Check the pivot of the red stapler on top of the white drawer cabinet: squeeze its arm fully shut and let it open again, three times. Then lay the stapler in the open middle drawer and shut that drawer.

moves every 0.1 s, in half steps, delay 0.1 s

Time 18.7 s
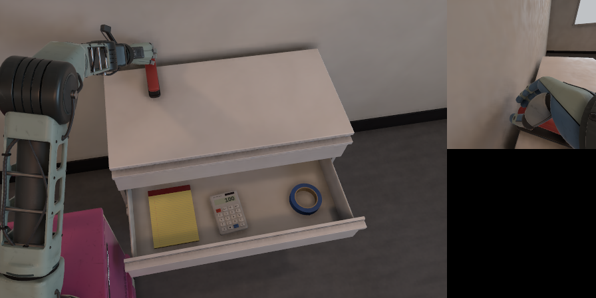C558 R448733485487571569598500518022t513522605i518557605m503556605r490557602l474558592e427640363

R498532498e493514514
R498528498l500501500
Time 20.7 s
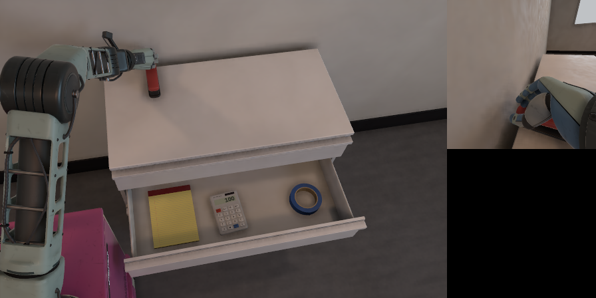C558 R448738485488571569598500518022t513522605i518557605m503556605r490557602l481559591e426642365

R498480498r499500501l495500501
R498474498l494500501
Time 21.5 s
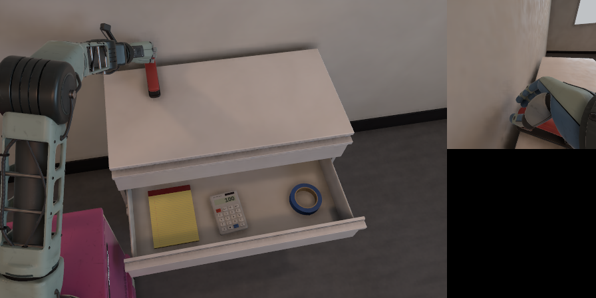C558 R448730485487571569598500518022t513522605i518557605m503556605r489557603l476559592e427638362

R507502482t500492500i500508500m500508500r501508499l500508500
R516502463t500484500i500516500m500514500r501513500l500516500
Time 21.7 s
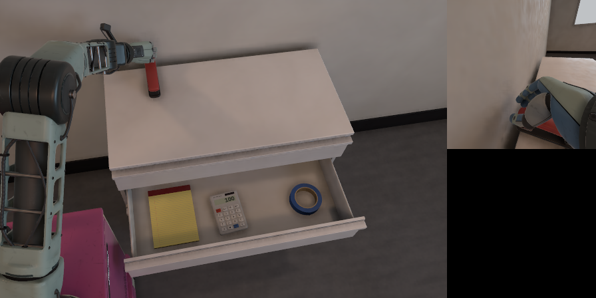C558 R448730484487571569598500518022t513522605i518557605m503557605r489557603l477559591e427638361

R523502447t500483500i500516500m500514500r501512500l500516500
R525502443m500511500r500511500
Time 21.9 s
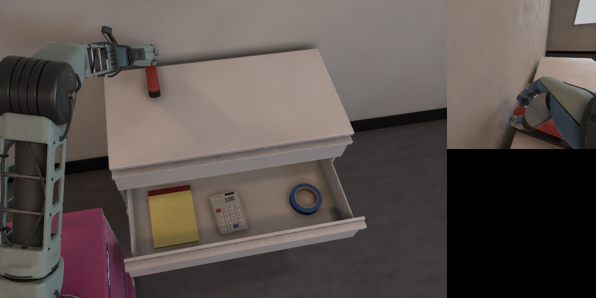C558 R450731480487571569598500518043t513512605i518568606m503566606r490566602l477571592e428635358

R523512449
R516528461
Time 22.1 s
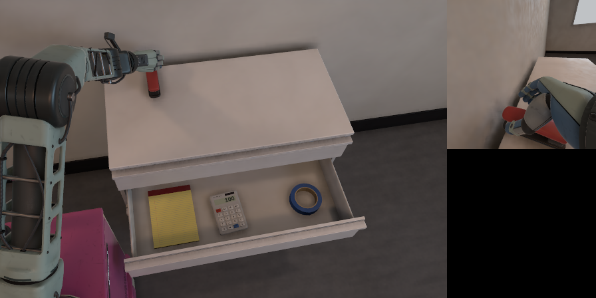C558 R453731474487571569598500518056t512505605i518574606m503573606r490572602l477577591e429632355

R509546476500502500500i500501500r500502500
R503552490
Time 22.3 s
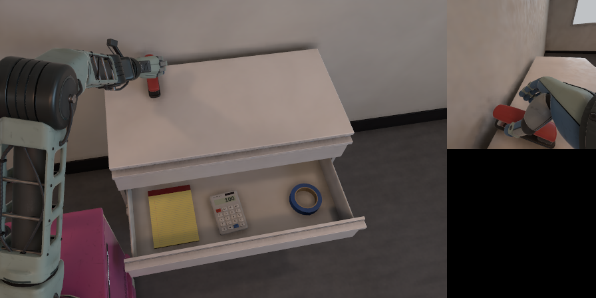C558 R455734470487571569598500518058t512504605i518574606m503574606r490575602l477577591e431633356

R498544498
R498532498
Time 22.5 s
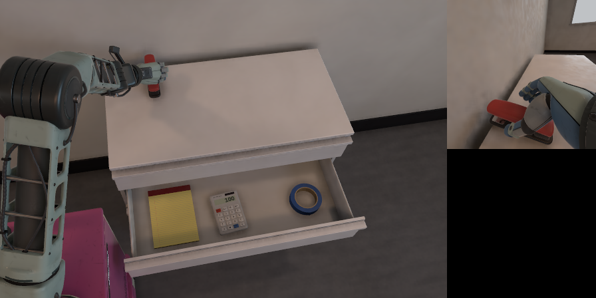C558 R455740470488571569598500517058t512504605i518575606m503574606r490575602l477577591e431636358

R498516498
hold
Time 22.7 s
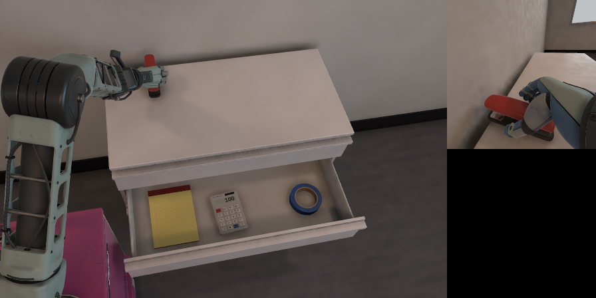C558 R455742470488571569599500517058t512504605i518575606m503574606r490575602l477577591e432636359

hold
R500504500t500507500i500493500m500492500r500492500l500490501
Rt500511500i500489500m500488500r500489500l500487501
